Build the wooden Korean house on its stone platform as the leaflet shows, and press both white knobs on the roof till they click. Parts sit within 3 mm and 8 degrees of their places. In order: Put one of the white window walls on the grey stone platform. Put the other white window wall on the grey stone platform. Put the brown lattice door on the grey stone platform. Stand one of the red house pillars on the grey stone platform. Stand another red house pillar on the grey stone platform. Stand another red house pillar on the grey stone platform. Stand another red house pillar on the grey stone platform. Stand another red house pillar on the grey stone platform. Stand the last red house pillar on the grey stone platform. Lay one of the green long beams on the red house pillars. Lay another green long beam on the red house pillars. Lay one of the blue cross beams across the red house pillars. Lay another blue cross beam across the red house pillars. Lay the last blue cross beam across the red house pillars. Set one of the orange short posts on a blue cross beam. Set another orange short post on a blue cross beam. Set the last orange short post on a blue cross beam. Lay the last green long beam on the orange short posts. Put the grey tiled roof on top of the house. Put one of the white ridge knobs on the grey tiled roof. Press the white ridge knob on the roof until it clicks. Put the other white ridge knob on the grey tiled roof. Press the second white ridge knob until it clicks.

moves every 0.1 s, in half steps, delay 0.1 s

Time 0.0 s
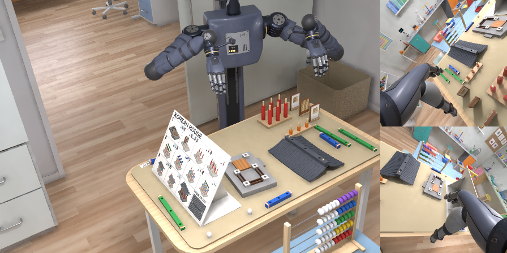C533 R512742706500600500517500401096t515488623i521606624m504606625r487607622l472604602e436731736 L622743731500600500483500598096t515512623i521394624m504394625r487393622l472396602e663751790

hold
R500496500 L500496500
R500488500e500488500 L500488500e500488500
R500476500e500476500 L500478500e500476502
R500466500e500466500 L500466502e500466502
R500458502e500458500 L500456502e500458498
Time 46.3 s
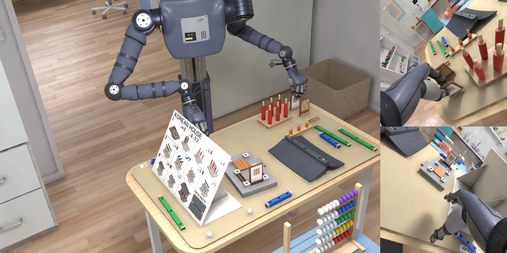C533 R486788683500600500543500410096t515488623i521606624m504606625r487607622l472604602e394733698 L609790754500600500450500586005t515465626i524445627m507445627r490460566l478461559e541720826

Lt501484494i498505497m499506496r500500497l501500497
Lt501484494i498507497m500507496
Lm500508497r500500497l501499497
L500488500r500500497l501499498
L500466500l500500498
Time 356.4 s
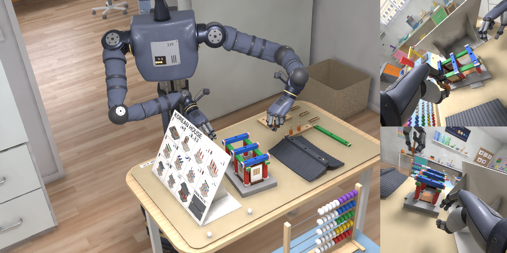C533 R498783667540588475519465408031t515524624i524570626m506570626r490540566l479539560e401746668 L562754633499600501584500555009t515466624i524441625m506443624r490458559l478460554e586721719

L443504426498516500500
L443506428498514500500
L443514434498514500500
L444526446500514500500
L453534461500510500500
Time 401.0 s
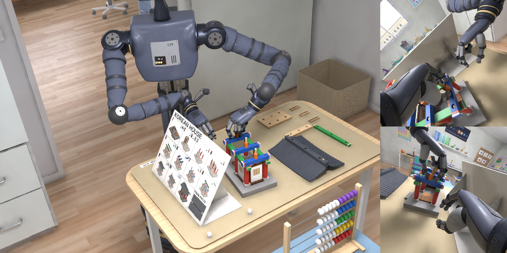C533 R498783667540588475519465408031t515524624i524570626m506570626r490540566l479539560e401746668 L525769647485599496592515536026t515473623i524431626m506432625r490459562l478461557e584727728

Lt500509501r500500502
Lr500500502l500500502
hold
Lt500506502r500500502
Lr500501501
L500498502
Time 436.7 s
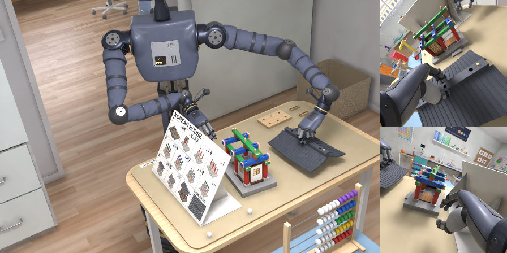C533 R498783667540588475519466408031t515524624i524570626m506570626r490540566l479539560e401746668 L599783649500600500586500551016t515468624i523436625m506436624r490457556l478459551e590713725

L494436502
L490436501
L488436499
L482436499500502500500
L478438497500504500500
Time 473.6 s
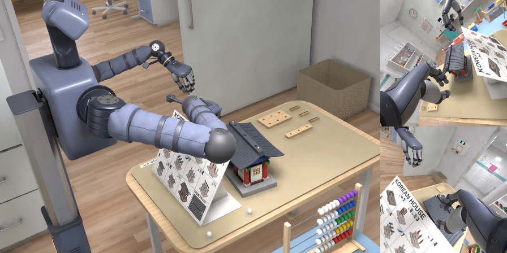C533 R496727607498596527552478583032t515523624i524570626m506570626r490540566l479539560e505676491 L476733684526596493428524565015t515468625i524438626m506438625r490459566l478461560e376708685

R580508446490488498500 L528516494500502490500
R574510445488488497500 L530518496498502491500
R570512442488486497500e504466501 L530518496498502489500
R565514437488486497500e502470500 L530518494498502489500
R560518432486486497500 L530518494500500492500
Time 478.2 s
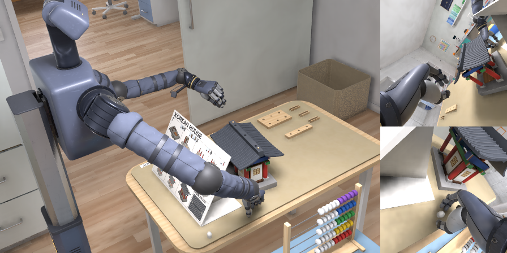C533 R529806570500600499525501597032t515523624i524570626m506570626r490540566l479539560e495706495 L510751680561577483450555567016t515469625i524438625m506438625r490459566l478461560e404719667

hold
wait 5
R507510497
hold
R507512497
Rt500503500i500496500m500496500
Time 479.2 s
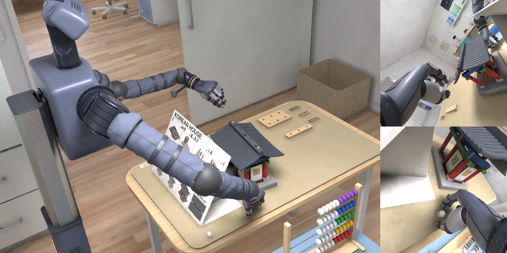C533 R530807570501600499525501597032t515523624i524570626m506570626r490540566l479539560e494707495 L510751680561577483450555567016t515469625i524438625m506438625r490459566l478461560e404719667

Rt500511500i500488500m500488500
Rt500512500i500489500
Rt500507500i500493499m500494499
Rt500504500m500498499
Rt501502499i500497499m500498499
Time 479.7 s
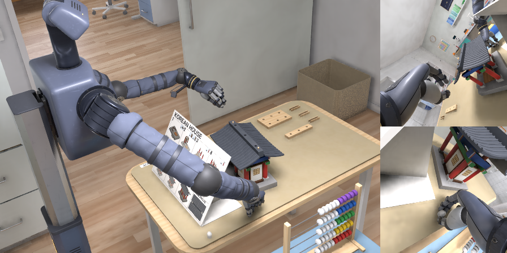C533 R530807570501600499525501597012t515532625i524560625m506560625r490540566l479539560e494708495 L510751680561577483450555567016t515469625i524438625m506438625r490459566l478461560e404719667

Rt501506498i499495499m500496499r500500497l500500498
hold
Rt501506498m500496499r500500497l501500497
Rr500500497l501500497
Rr500500497
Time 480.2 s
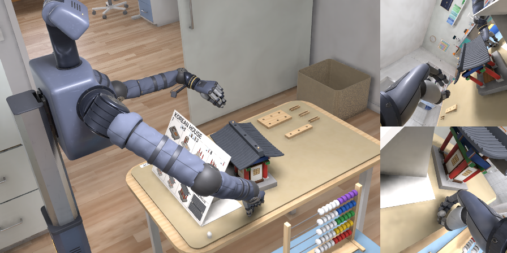C533 R530807570501600499525501597010t515533624i524558625m506558625r490540563l479539557e494708495 L510751680561577483450555567016t515469625i524438625m506438625r490459566l478461560e404719667

Rr500500497l500500497
hold
Rt500507498m500498499r500501497l500501498
R507506497
R507500495
R509492496t500506499r500501499l500501499
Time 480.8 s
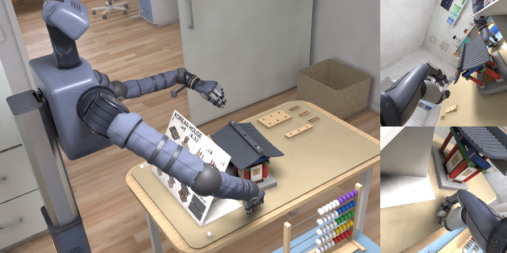C533 R529807570501600499525501597010t515533624i524558625m507558625r490541559l479540553e494707495 L510751680561577483450555567016t515469625i524438625m506438625r490459566l478461560e404719667

R509488496
R509486496
R508488494e529460515
R510492494
R511498496
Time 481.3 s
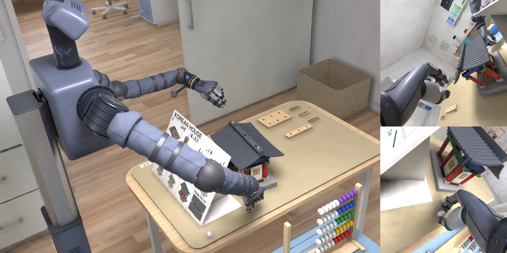C533 R529801570501600499524501597010t515533624i524558625m507558625r490542558l479541552e497702493 L510751680562577483450555567016t515469625i524438625m506438625r490459566l478461560e404719667

R509504498
hold
hold
R512492492
R513472489
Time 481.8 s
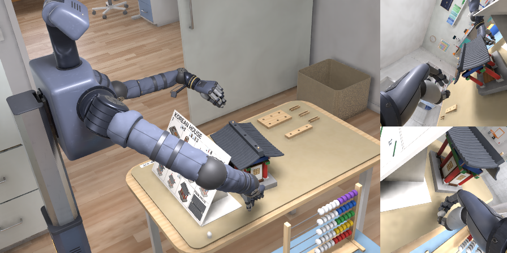C533 R529800570501600499525501597010t515533624i524558625m507558625r490542558l479541552e498700492 L510751680561577483450555567016t515469625i524438625m506438625r490459566l478461560e404720667

R515454487
R515444489
R519436490
R518434492
R520434494500502502500
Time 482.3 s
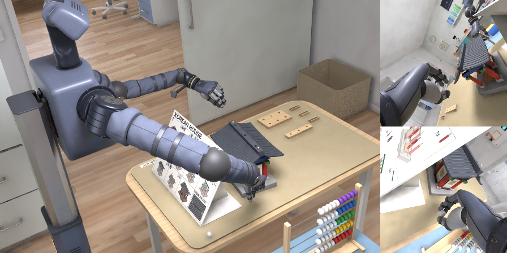C533 R531785568501600499525500597010t515533624i524558625m507558625r490542558l479541552e501688487 L510751680562577483450555567016t515469625i524438625m506438625r490459566l478461560e404720667

R519436498500504502500e516444504
R520434500502504502500e514448503
R522434503502506502500
R523434505500506502500
R524434510500508500500
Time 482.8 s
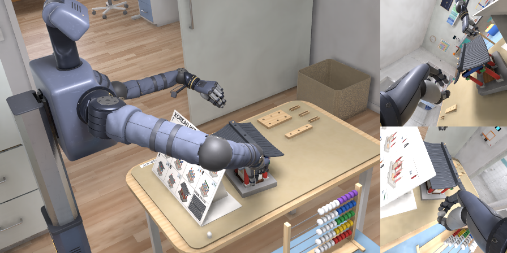C533 R534766569501600500529500596010t515533624i524558625m507558625r490542558l479541552e502675482 L510751680561577483450555567016t515469625i524438625m506438625r490459566l478461560e404720668

R522436519500512500500
R522440530500514502500e518464531
R521446542502516502500
R519454551502516502500
R517466559500516500500
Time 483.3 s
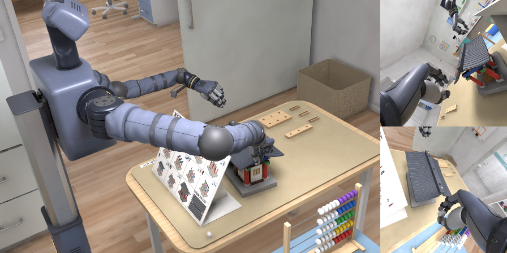C533 R539748576500600500540500592010t515533624i524558625m507558625r490542558l479541552e504668484 L510751680562577483450555567016t515469625i524438625m506438625r490459566l478461560e404720668

R518474566500518500500
R513490569500520500500
R511502570500520500500
R510512566500520500500e521504591
R509520559500518500500e516508592
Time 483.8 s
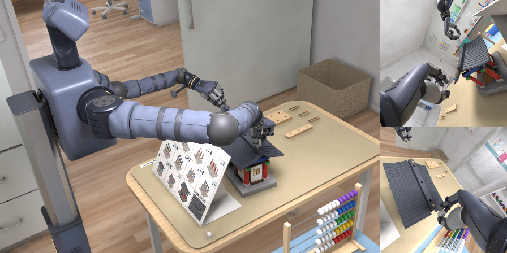C533 R542743594500600500555500584010t515533624i524558625m507558625r490542558l479541552e509667498 L510751680561577483450555567016t515469625i524438625m506438625r490459566l478461560e404720668

R505526540500512500500
R502528519
R503518505
L499500496
hold
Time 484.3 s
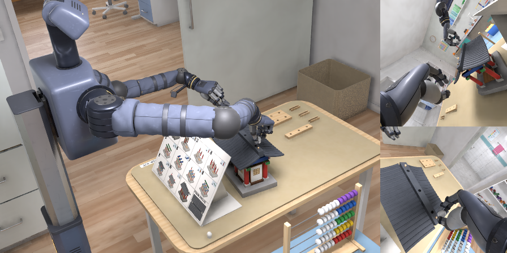C533 R543748604500600499563500578010t515533624i524558625m507558625r490542558l479541552e511670509 L510751680561577483450555567016t515469625i524438625m506438625r490459566l478461560e404719667

hold
hold
hold
Rt501507498i500497499r499501499l500501500
hold
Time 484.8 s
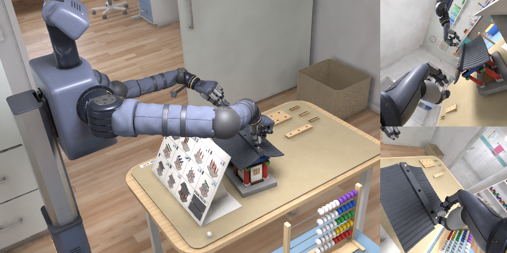C533 R543748604500600499562500578010t515533624i524558625m507558625r490542558l479541552e511670509 L510751680561577483450555567016t515469625i524438625m506438625r490459566l478461560e404719667

hold
R501506496
R501510496
R501512496500500502500
R501512494
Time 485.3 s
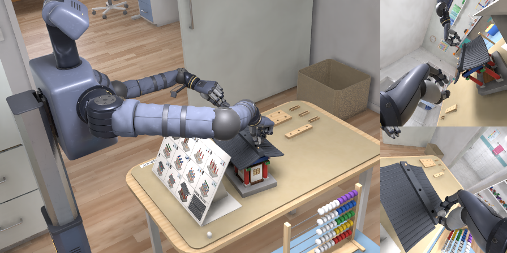C533 R543749604500600499562500578010t515533624i524559625m507559625r490542557l478542552e510671509 L510751680561577483450555567016t515469625i524438625m506438625r490459566l478461560e404719667

R499514494498500502500
R499514494
R499510496
R499508496
hold
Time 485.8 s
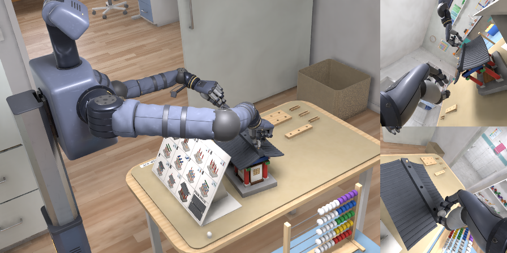C533 R542751603500600498563502578010t515533624i524559625m507559625r490542557l478542552e510672509 L510751680561577483450555567016t515469625i524438625m506438625r490459566l478461560e404719667

hold
R502504498498500502500
hold
R502502498500500500500
hold
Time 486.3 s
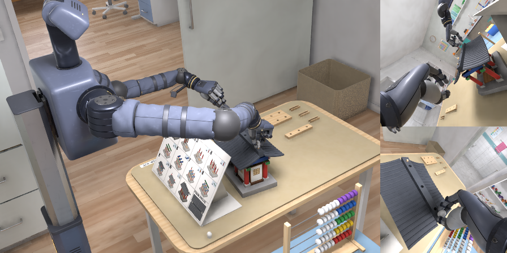C533 R542752603499600497563503578010t515533624i524559625m507559625r490542557l478542552e510672509 L510751680561577483450555567016t515469625i524438625m506438625r490459566l478461560e404719667

hold
hold
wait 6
R502506498
R504508499
R504508499
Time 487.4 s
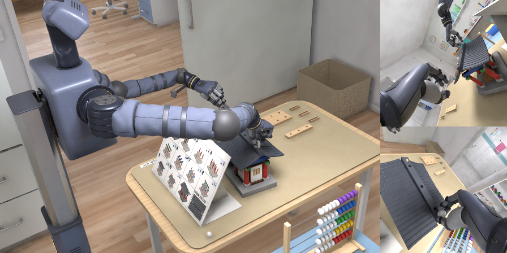C533 R542752603499600497563502578010t515533624i524559625m507559625r490542557l478542552e510672509 L510751680561577483450555567016t515469625i524438625m506438625r490459566l478461560e404719667

hold
hold
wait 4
R503502497
hold
hold
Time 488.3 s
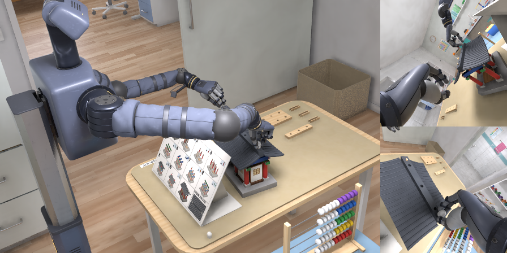C533 R542752603499600497563502578010t515533624i524559625m507559625r490542557l478542552e510672509 L510751680561577483450555567016t515469625i524438625m506438625r490459566l478461560e404719667

hold
Rt502506498i499496499
hold
hold
hold
hold
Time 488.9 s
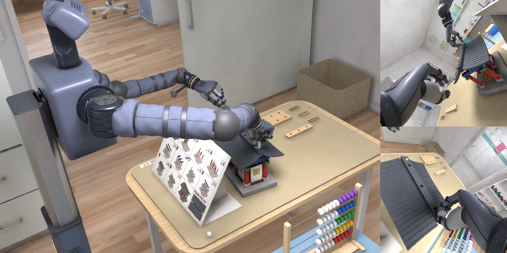C533 R542752603499600497563502578010t516533624i524559626m507558625r490542557l478542552e510672509 L510751680561577483450555567016t515469625i524438625m506438625r490459566l478461560e404719667

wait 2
R502504498
R502506498
hold
R502506498
hold
R502506498
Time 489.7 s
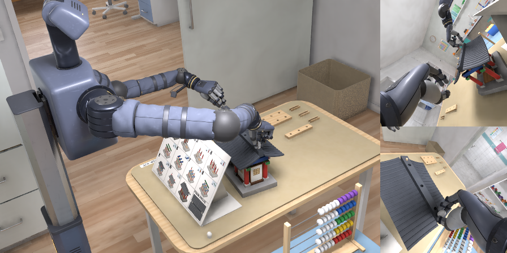C533 R542753603499600497563502578010t516533624i524559626m507558625r490542557l478542552e510673510 L510751680561577483450555567016t515469625i524438625m506438625r490459566l478461560e404719667

R502506498
hold
hold
Rt500506498
hold
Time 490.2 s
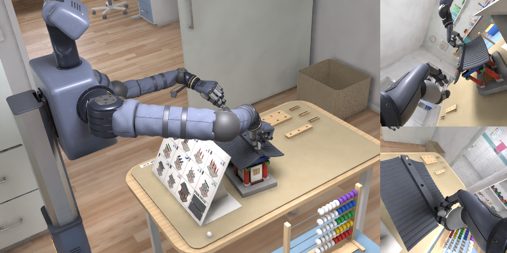C533 R542754603499600497563502578010t516533624i524559626m507558625r490542557l478542552e510673510 L510751680561577483450555567016t515469625i524438625m506438625r490459566l478461560e404719667

hold
hold
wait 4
R503504497
hold
hold
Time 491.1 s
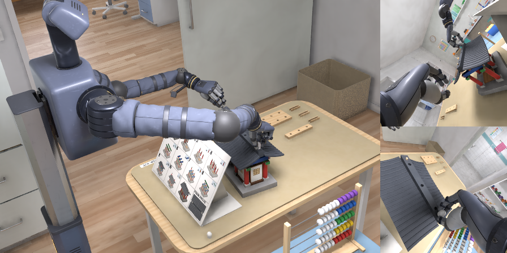C533 R543754603499600498563502578010t515533623i524559626m507558625r490542557l478542552e510673510 L510751680561577483450555567016t515469625i524438625m506438625r490459566l478461560e404719667

R502506498
hold
hold
R502504498
R500506498
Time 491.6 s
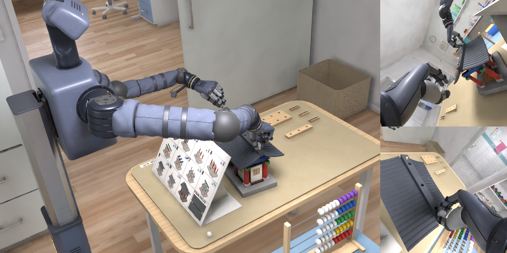C533 R543754603499600498563502578010t515533623i524559626m507558625r490542557l478542552e510673510 L510751680562577483450555567016t515469625i524438625m506438625r490459566l478461560e404719667

hold
R503506497
R503506497
hold
hold
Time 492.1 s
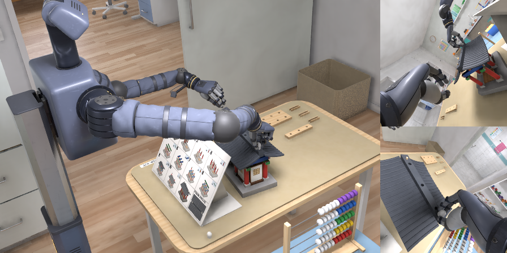C533 R542754603499600498563502578010t515533623i524558626m507558625r490542557l478542552e510674510 L510751680562577483450555567016t515469625i524438625m506438625r490459566l478461560e404719667

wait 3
Rt499506499
hold
Rt500503499i499498499m500499499
Rt501500500i500499500m500499500
R503504497t501499500i500502500m500501500
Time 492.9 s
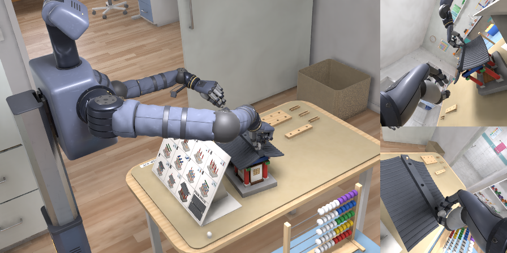C533 R542754603499600498563502578011t514533624i524558625m507559625r490542557l478542552e510674510 L510751680562577483450555567016t515469625i524438625m506438625r490459566l478461560e404719667

Rt501498500i500503500m500503500
R503502497t500497500i500505500m500505500
R503496497t500497500
R503486497t500499499i500504500
R501478496t500499500i500504500m500503500r500500502l500499502
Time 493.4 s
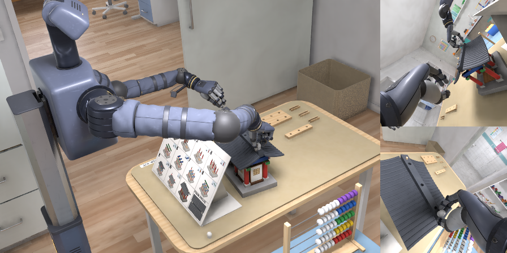C533 R543753602499600497563502578019t515529624i524563626m507563625r490542557l478542552e510673509 L510751680561577483450555567016t515469625i524438625m506438625r490459566l478461560e404719667

R501476496i500503500r500500504l500498505
R499480496i500501500r500500504e505480524
R501488496r500498506l500500503
R503496497l501500502
hold
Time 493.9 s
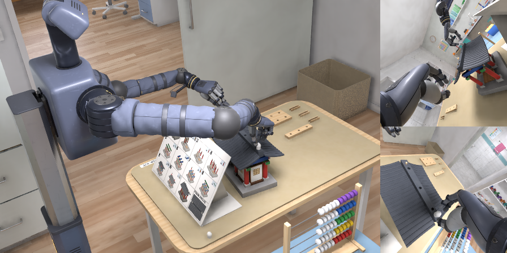C533 R542748602499600498563502578022t515528624i524566625m507566625r490541563l478540557e510670508 L510751680562577483450555567016t515469625i524438625m506438625r490459566l478461560e404719667

Rr500500502
Rt500504500i500495500m500495500l500499502
R500502498
Ri500495500m500495500
Rt500503500i500494500m500495500
Rt500503500i500495500m500495500
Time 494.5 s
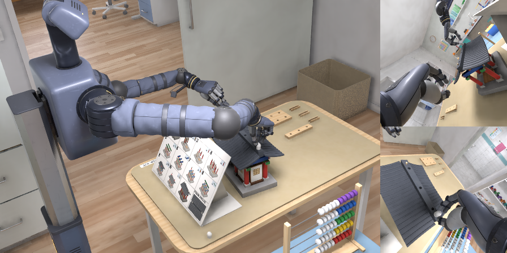C533 R542748602499600497563502578012t515532624i524560626m507560625r490541566l478539560e510669507 L510751680561577483450555567016t515469625i524438625m506438625r490459566l478461560e404719667

Ri500494500m500495500
Rt500503501i500494500m500495500
Rt500503501i500494500m500495500
Rt500504500m500495500
Rt500506500
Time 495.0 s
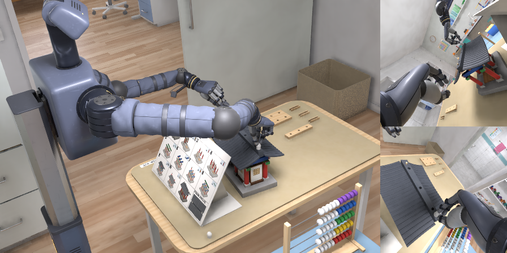C533 R542748602499600497563502578001t515536625i524552626m507553625r490541566l478539560e510669507 L510751680561577483450555567016t515469625i524438625m506438625r490459566l478461560e404719667

Rt500506500
Rt500508497i499496498m499496498r500500499l501500499
Rt501516494i497492497m499492496r500500497l501501498
Rt503523489i496489495m498489494l501500497
Rt505533482i495484492m498485490r500500497l501500497
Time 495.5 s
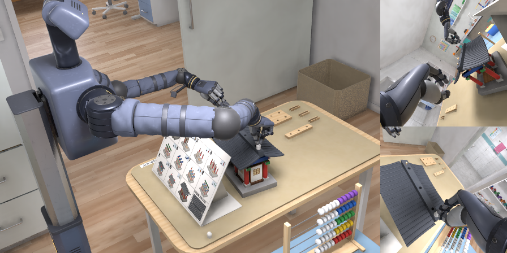C533 R542748602499600497563502578000t515542624i523549625m506549625r490541564l479539558e510669507 L510751680561577483450555567016t515469625i524438625m506438625r490459566l478461560e404719667

R502502500t504529485i496486493m499487492
R503504503t503515493i499494496m502495496r500500501l500500501
Rt500498500i499503500m501506501r500500502
R502506500t499491502i498508501m500509502
R502506498t498491502m500508502r500500502l500500502
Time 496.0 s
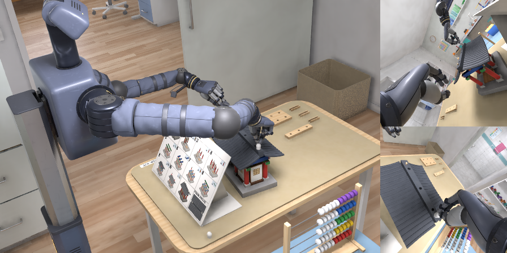C533 R542748603499600497563502578000t516546622i525553625m507550624r490540564l479539558e510670508 L510751680561577483450555567016t515469625i524438625m506438625r490459566l478461560e404719667

R502506498m500505501
R502506498i500501500
R502508498
R502508498
hold
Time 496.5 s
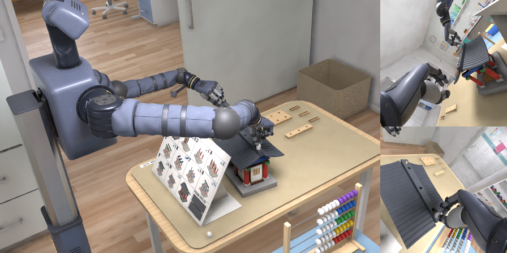C533 R542749603499600497563502578004t515538624i524556626m506556625r490540566l479539559e510670509 L510751680561577483450555567016t515469625i524438625m506438625r490459566l478461560e404719667

R503506497
hold
R503506497
hold
hold
